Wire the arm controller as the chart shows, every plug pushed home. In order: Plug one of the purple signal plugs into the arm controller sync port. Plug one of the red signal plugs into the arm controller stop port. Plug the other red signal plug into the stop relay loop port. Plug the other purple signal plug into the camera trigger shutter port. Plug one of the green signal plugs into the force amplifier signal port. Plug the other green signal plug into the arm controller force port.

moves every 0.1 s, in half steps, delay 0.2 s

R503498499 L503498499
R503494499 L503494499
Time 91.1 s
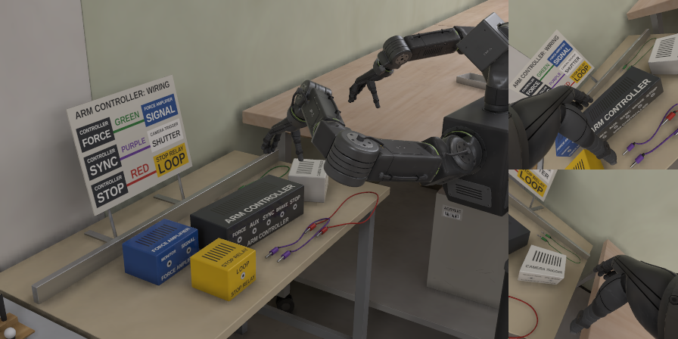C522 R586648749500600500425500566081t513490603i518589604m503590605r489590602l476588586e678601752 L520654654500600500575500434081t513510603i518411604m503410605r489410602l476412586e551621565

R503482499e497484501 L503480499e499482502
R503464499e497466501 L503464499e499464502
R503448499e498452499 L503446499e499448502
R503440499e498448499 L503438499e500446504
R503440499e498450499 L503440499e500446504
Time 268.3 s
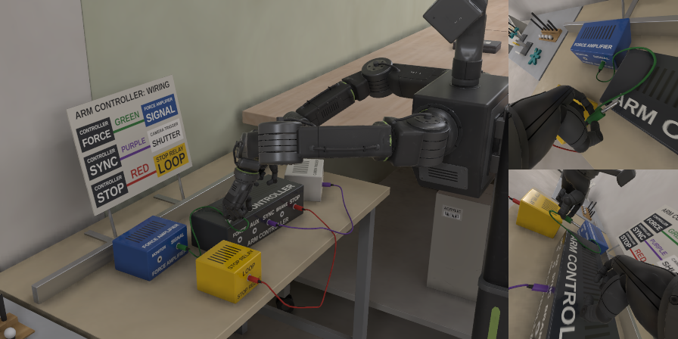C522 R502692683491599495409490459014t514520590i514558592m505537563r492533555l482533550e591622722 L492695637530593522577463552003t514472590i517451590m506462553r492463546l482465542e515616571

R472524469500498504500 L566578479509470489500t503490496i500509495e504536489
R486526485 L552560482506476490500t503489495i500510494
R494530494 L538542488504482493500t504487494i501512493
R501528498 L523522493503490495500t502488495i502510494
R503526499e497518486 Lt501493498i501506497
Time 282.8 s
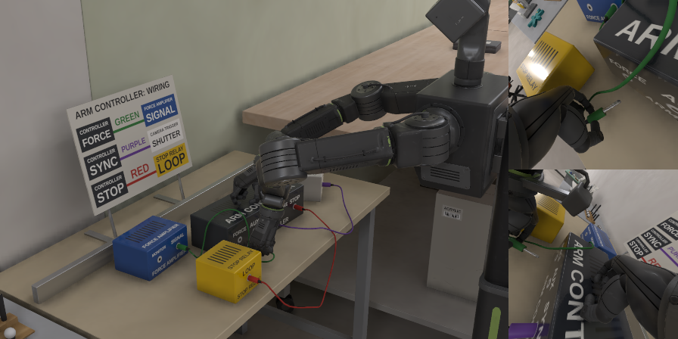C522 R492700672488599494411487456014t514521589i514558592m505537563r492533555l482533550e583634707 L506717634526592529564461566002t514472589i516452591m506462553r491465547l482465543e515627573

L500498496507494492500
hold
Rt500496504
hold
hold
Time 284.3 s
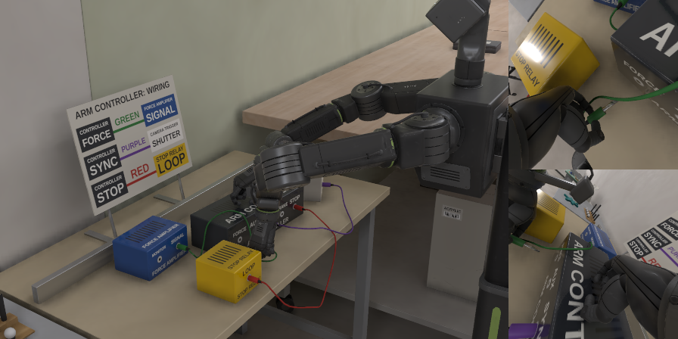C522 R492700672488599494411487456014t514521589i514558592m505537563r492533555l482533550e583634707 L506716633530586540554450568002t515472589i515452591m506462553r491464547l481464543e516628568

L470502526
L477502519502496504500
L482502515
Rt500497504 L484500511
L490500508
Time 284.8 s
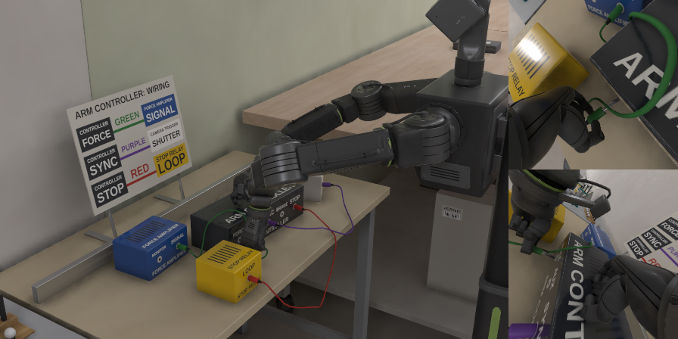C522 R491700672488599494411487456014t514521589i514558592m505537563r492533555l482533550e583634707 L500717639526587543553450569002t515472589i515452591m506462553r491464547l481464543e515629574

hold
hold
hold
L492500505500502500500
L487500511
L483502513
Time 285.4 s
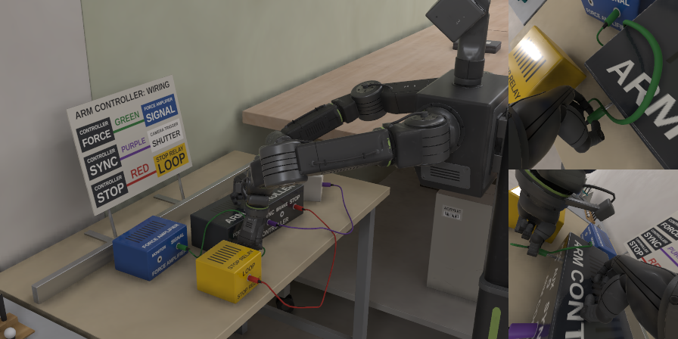C522 R492700672488599494411487456014t514521589i514558592m505537563r492533555l482533550e583634707 L498717640525587543553450569002t515472589i515452591m506462553r491464547l481464543e515629575

Rt501497504 L480500514
hold
L491500507
hold
hold
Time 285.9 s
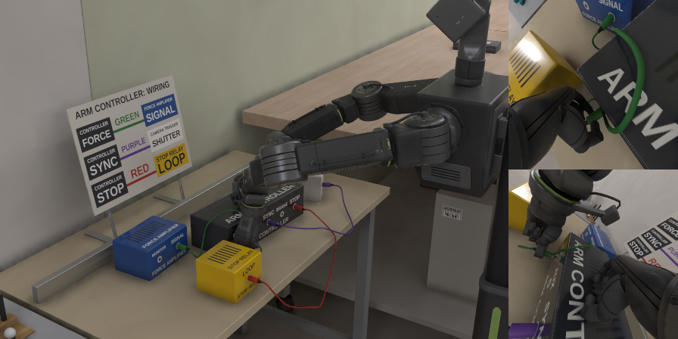C522 R492700672488599495411487456013t513521589i514558592m505537563r492533555l482533550e583634707 L496717642526587543553450568002t514472589i515452591m506462553r491464547l481464543e515630577

L504500498
L513500489
L522502483e501492479
Rt501496505 L528502477e501490475
L534496474e501486471
L536488470501500498500
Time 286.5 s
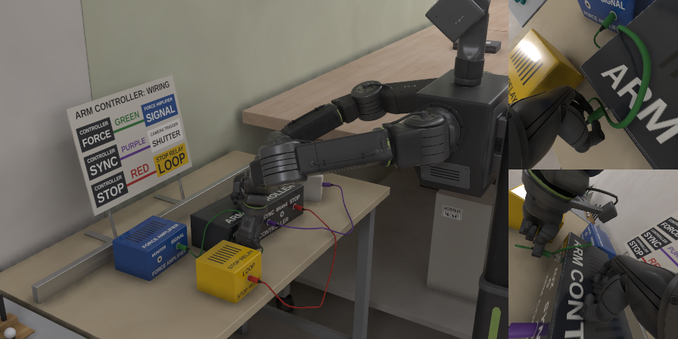C522 R491700672488599494411487456014t515521589i514558592m505537563r492533555l482533550e583634707 L497717641525587543554450568002t516472589i515452591m506462553r491464547l481464543e515629575

Rt500496505 L537472466499502497500
L537452462498502496500
L534426459496504495500
L529408455497504493500
L527400446497504493500e520452428
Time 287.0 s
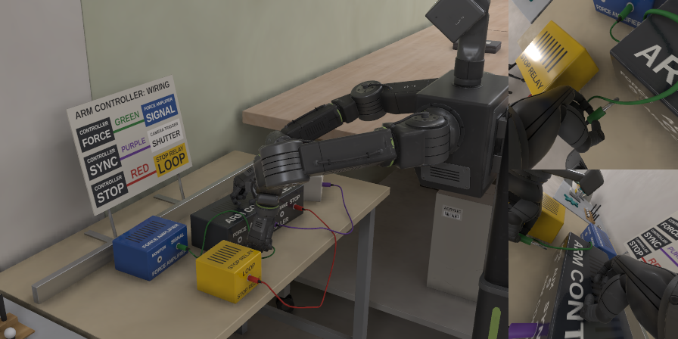C522 R491700672488599494411487456014t514521589i514558592m505537563r492533555l482533550e583634707 L506712634526586543554450568002t516472589i515452591m506462553r491464547l481464543e516625566

L525402435497504493500e530446422
L524412421e539450416
L523424411498502496500e550466404
L522436404498502496500
L520448405e568492406
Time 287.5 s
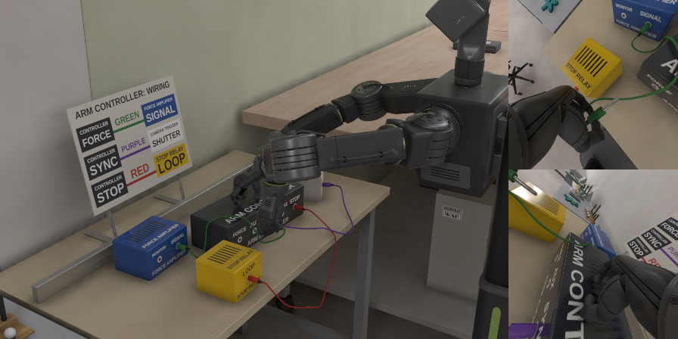C522 R492700672488599494411487456014t514521590i514558592m505537563r492533555l482533550e583634707 L512691620530586541554450568002t516472589i515452591m506462553r491464547l481464543e521614549

Rt500496504 L519486449
L518528506
L511560556
L506574580
L499578583
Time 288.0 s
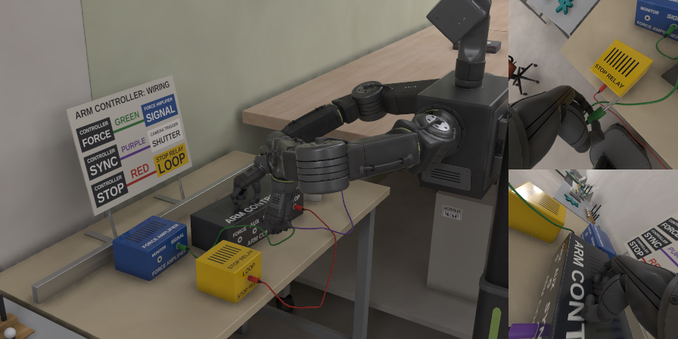C522 R492700672488599495411487456014t513521589i514558592m505537563r492533555l482533550e583634707 L517684605531586540554449567002t516472589i515452591m506462553r491464547l481464543e530612534

L492578577
L483576564
L475572553
Re504514498 L469570544e483550555
L467568539e489556545
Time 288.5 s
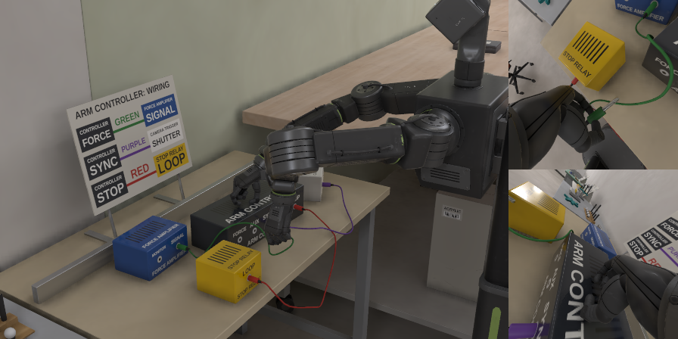C522 R491700672488599494411487456014t514521589i514558592m505537563r492533555l482533550e583634707 L516701622532586539554450568002t516472589i515452591m506462553r491464547l481464543e518615556

L470558531t501487495i503514490
L477546523
L485526514
L491512507
hold
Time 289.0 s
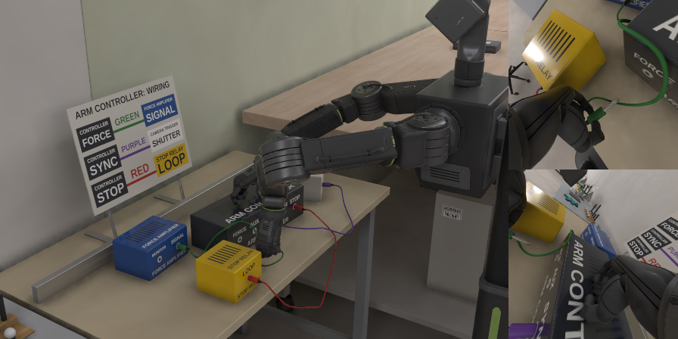C522 R491700672488599494411487456014t514521589i514558592m505537563r492533555l482533550e583634707 L510715630532586539554450568003t515472590i516453591m506462553r491464547l481464543e516624567

hold
hold
L486502512502496501500t503485493i503513492
L472502523501492503500
Rt501497505 L460502532501488503500
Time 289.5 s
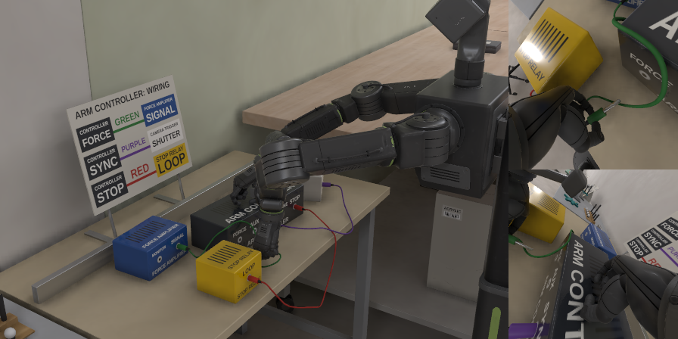C522 R491700672488599494411487456014t514521589i514558592m505537563r492533555l482533550e583634707 L509716631531586540554450568003t515473590i516453590m506462553r491464547l481464543e516625568

L456500534502488504500
L462500529502490504500
L470500524
L478500517
Rt500496504 L482500515
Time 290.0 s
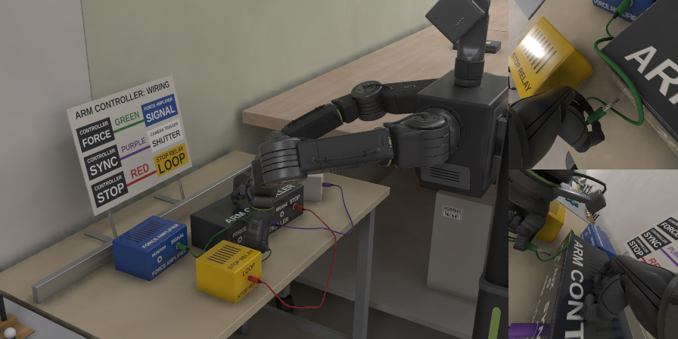C522 R492700672488599494411487456014t514521590i514558592m505537563r492533555l482533550e583634707 L502716637527586543550450571002t515472590i516453590m506462553r491464547l481464543e515627573

L488500509
hold
hold
hold
L492502505
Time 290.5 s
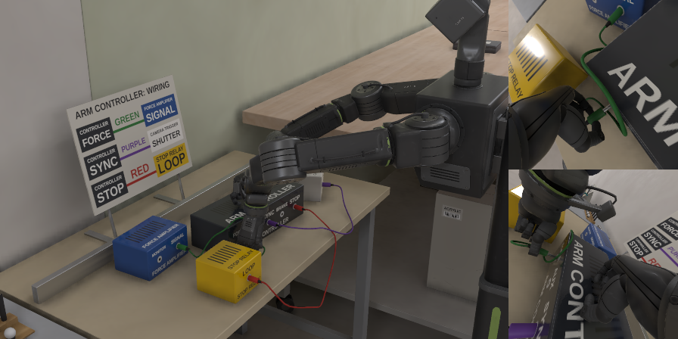C522 R491700672488599494411487456014t514521589i514558592m505537563r492533555l482533550e583634707 L498716640526586543549450571002t515472590i516453590m506462553r491464547l481464543e515628576

L487502511498498499500e500498516
L483500513e499498521
L482500515t503486492i503512493e499498521
L486500512
hold
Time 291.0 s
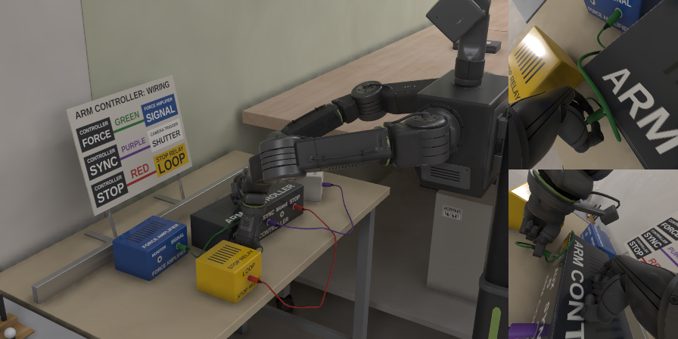C522 R492700672488599494411487456014t514521589i514558592m505537563r492533555l482533550e583634707 L496717641526587543549450572002t514472590i516453590m506462553r491464547l481464543e515628578

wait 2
Lt503489495i502510495
Lt501496499i500504499
Rt501496505 Lt500501500i500499500
Lt501502500
Lt501502500i500499499
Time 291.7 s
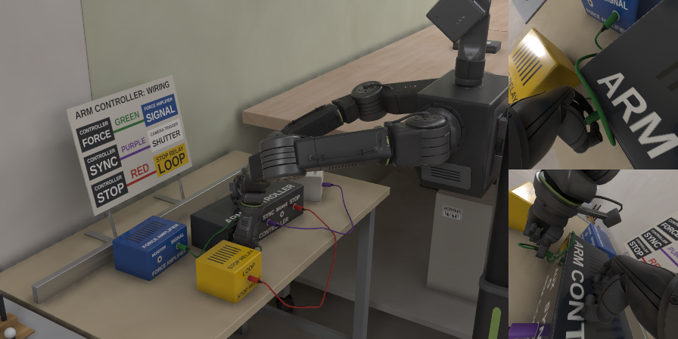C522 R492700672488599494411487456013t513521589i514558592m505537563r492533555l482533550e583634707 L495717642525587543548450572003t512472590i515452592m506462553r491464547l481464543e515628580

Lt501502500i500499499
Lt500503500i500497499
hold
Lt500500499
Lt500499500i499498500m500501503r500501502l500501502
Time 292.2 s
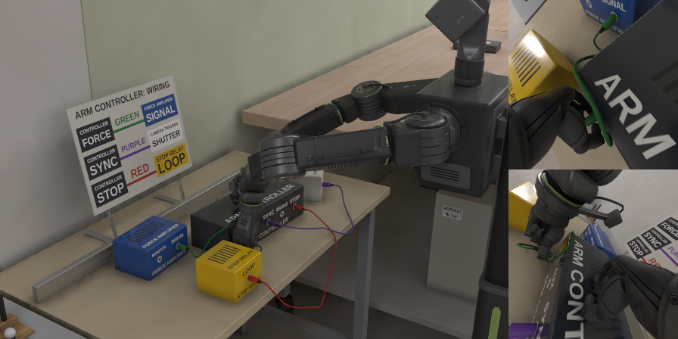C522 R491700672488599494411487456014t514521590i514558592m505537563r492533555l482533550e583634707 L495716643526587543549450572008t513476590i515449591m506462553r491464547l481464543e515627580

L501502498500502500500t501499500m500501506r500501503
L507500492502504501500i500498501m500501506r500502506l501502505
L515498486503506502500i500499501m500500505r500500504l500501502
L520498482503508502500m500500504r500500502l501502503
L520498482502508504500r500500502l501501502
L513500489
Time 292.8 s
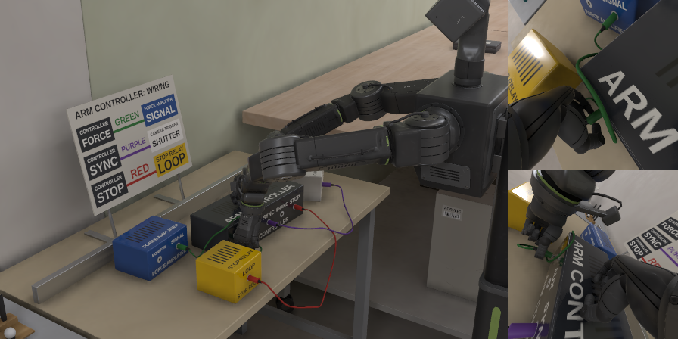C522 R491700672488599494411487456014t514521590i514558592m505537563r492533555l482533550e583634707 L496716642526586543550450570009t514476590i515446591m506464559r491466552l482466547e515627578

Rt500496505
Lr500500502l500500501
Lt500498500i500503500l500500501
L500500500t500495500i500505500
hold
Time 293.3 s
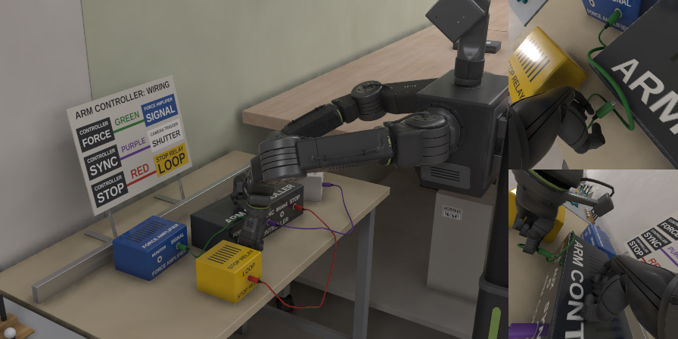C522 R492700672488599494411487456014t514521590i514558592m505537563r492533555l482533550e583634707 L499716639526586543554450568009t514476590i515446592m506464562r492466554l482468549e515626575

Li501505500
hold
hold
Lt500498500
Rt499495504 Lt500501500i500502499
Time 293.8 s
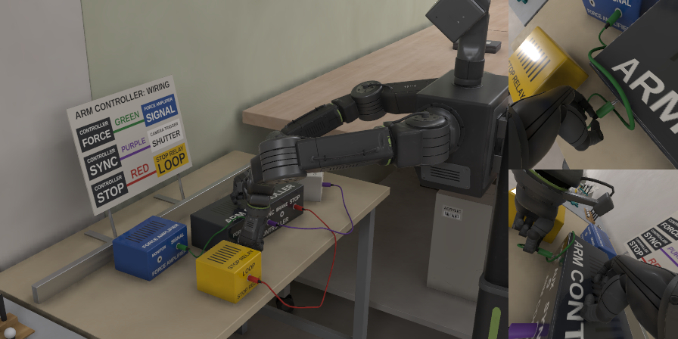C522 R492700672488599494411487456014t514521590i514558592m505537563r492533555l482533550e583634707 L499716639526586543554450568000t514470590i516452592m506464562r492466555l482468550e515626574

Lt501496497i501507496m500500499r500500499l500499499
Lt502492496i502510495m500500497r500500498l501500498
Lt502490495i502511494
Lt502484491i502515490m500500497r500500498l501500498
L496500502t502482489i501517488m500500497r500500498l500500498
Rt500496504 L495500504t503481488i503517487r500500498l500500498
L494500506i504518487m500500497r500500498l500500498
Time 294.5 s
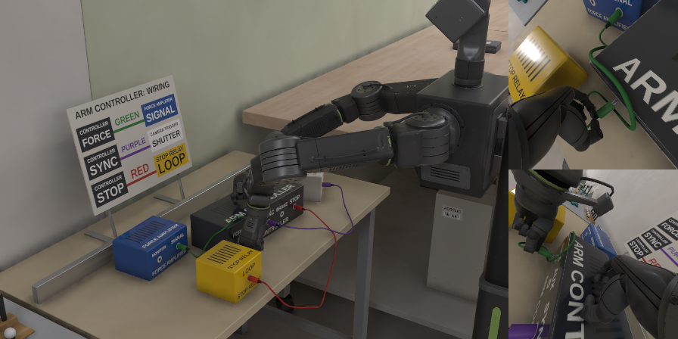C522 R491700672488599494411487456014t513520589i514558592m505537563r492533555l482533550e583634707 L499716639526586543554450568000t514469589i517456591m506464559r492466553l483467548e515626574

Rt500497504 L491500507r500500498
L489500510m500500497r500500498l500499498
Rt501497504 L486500512t504481488r500500498
L485500514m500499498r500499498
L482500515i504519486r500499498l500499499
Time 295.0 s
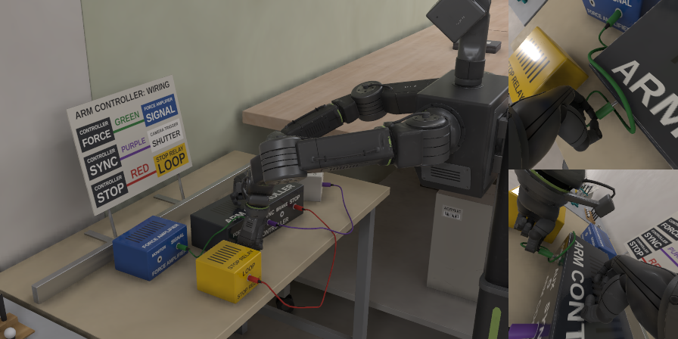C522 R492700672488599495411487456014t513521589i514558592m505537563r492533555l482533550e583634707 L499716639526586543553450568000t514469590i516456591m506463555r492466550l482467545e515627575

L482500515t504481487
Rt502496505 L483500513r500499499
L485500514l500499499
L482500515
L481500516
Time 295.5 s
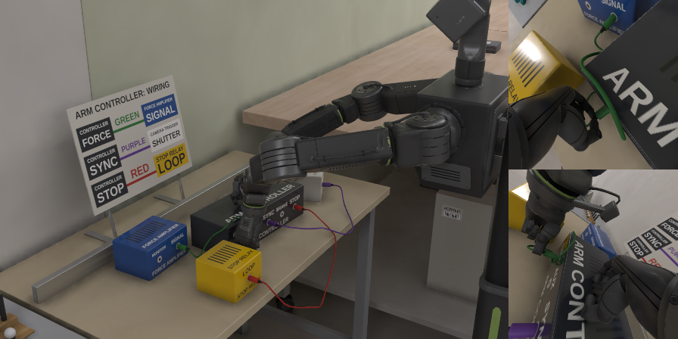C522 R492700672488599494411487456013t513521589i514558592m505537563r492533555l482533550e583634707 L496716641526586543553450568000t513468590i516456592m506463553r492465548l482466543e515627577

L481498516i505519485
Rt503495504 L483498513
Rt503494504 L488498509
Rt504494504 L491498507
L495498504
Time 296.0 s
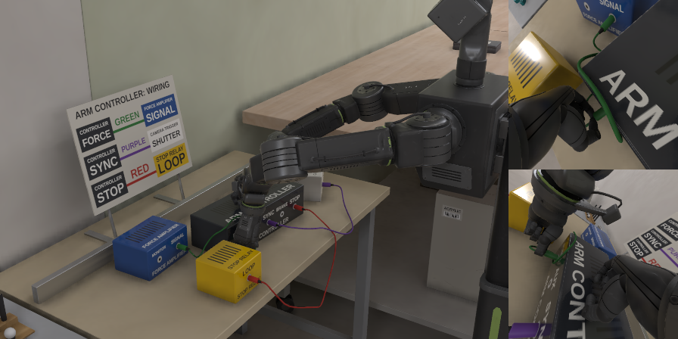C522 R492700672488599494411486456013t512522590i514558592m505537563r492533555l482533550e583635707 L496716642526586543553450568000t512468590i516455592m506463553r492464547l482465543e515628578

L499498502
hold
hold
hold
Lt505481488
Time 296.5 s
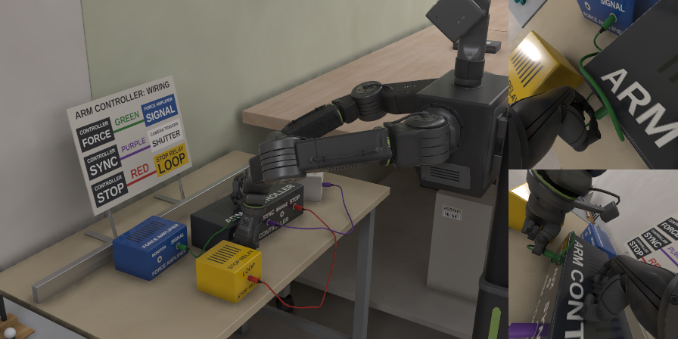C522 R491700672488599494411487456014t514521589i514558592m505537563r492533555l482533550e583634707 L496716641526586543553450568000t512468590i516456592m506463553r492464547l482465543e515627577

Lt504487492i503512490m500500502r500500501l500500501
Lt502500498i500498497m500501506r500503503l501502505
Lt502510502i499488500r500501504l500501505
Rt502495505 Lt502512501i498486500r500501504l501502506
Lt501512502i498487501r500500503
Lt500505500i499495500m499500504
Lt500501500r500500502l500500501
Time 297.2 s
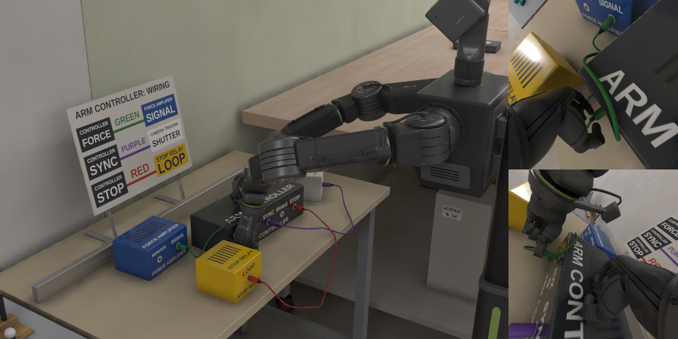C522 R491700672488599494411487456014t515521589i514558592m505537563r492533555l482533550e583634707 L496716642526586543554450568011t514477591i514444591m506464559r492466552l482467548e515627577

R503516499t501495504 L499498497t500499500i500502500
R503500499 L498488492t500499500r500500502
R505478499 L495474485i500501500e500478481
R515454502t500495504 L498460480e500470472
R533432511t500498501 L506446478e500466472
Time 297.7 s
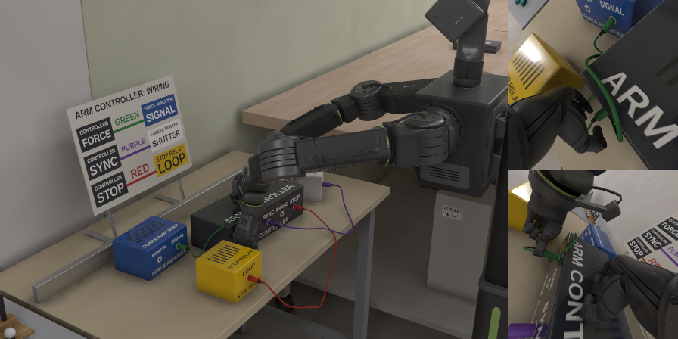C522 R491700672488599494411487456015t515520591i514558592m505537563r492533555l482533550e583634707 L495715641526586543554450568015t514480591i514442592m505464562r492466555l482467550e515627576

R564426522t499503498 L517428475
R588428532t499504497 L525414478
R599436538e563426577 L529402478e506476474
R595444536t500502499e565436567 L529398478e512454453
R576456529 L529402478e513448459
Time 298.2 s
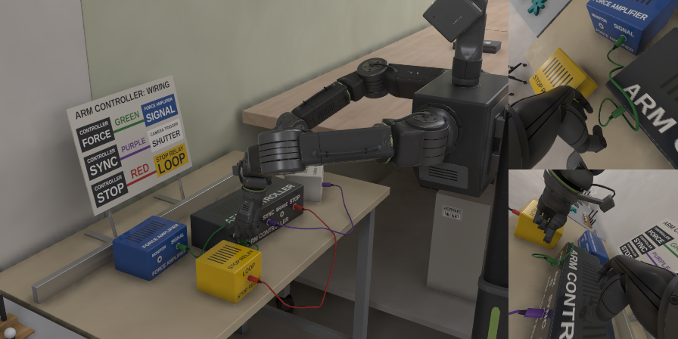C522 R502686676487599494411486456015t514519591i514558592m505537563r492533555l482533550e589620719 L497700636525586543554450568014t514479591i514442591m505464562r492466555l482467550e515619568

R556468519 L527412479e513442470
R533482511 L522432483e510456483
L514450488e508466491
L509472493e505478496
hold
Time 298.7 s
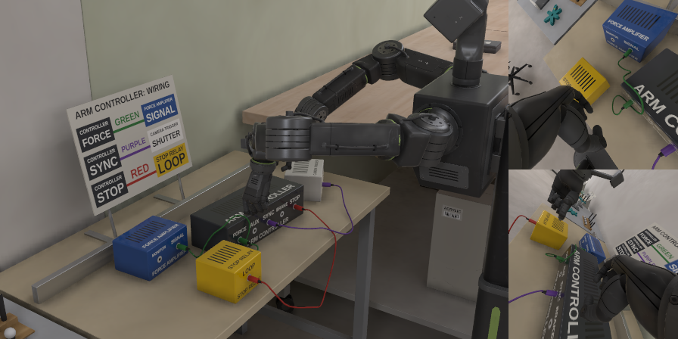C522 R515678681487599494411486456014t514521591i514558592m505537563r492533555l482533550e600610730 L503681631525586543554450568014t514479591i514442591m505464562r492466555l482467550e518608558

hold
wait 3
L504498500
L506498501
hold
hold
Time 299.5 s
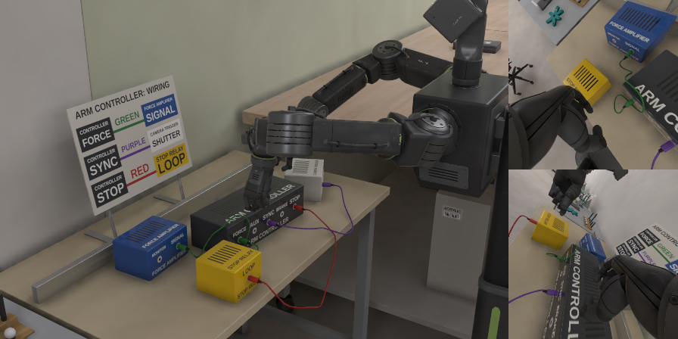C522 R515678681488599494411486456014t514521591i514558592m505537563r492533555l482533550e601610730 L503678631526586543554450568014t514479591i514442591m505464562r492466555l482467550e519605557

hold
L503498499
hold
hold
hold
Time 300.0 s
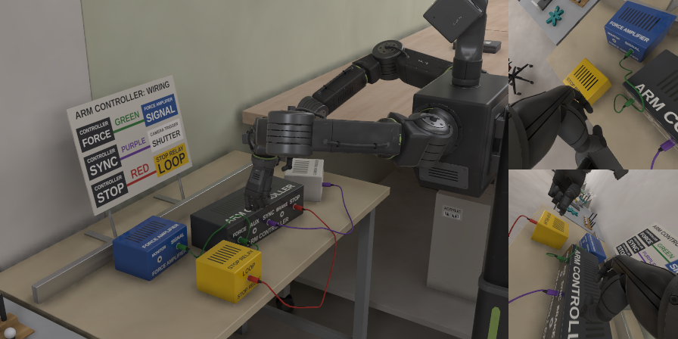C522 R515678681488599494411486456014t514521591i514558592m505537563r492533555l482533550e601610730 L504678631526586543554450568014t514479591i514442591m505464562r492466555l482467550e519605557

hold
hold
hold
hold
hold
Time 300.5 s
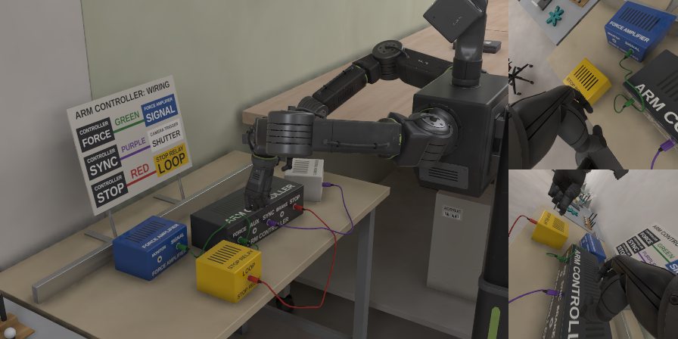C522 R515678681488599494411486456014t514521591i514558592m505537563r492533555l482533550e601610730 L503678631526586543554450568014t514479591i514442591m505464562r492466555l482467550e519605557

done
